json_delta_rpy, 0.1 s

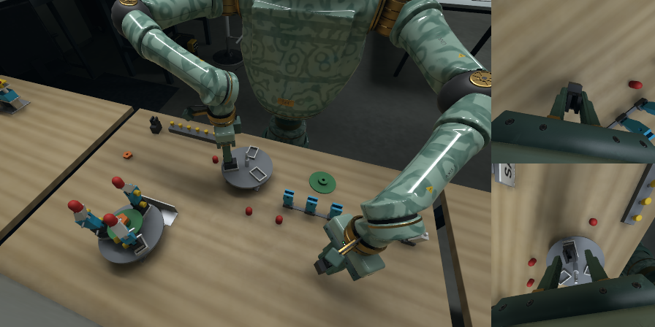R 437 -104 121, 0 0 -100, -87 -50 0, 44. L 631 226 72, 17 -20 -97, -78 -63 -1, 23. Base. Camera 825 109 615, -58 -23 -79, -35 94 -2

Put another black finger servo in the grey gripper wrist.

{"right": {"position": {"x": -7.0, "y": -24.2, "z": 4.3}, "rotation": {"roll": 0.0, "pitch": -0.1, "yaw": -5.4}}, "left": {"position": {"x": -16.0, "y": -19.9, "z": 9.4}, "rotation": {"roll": 0.0, "pitch": 0.1, "yaw": -5.9}, "grip": 0.00}}
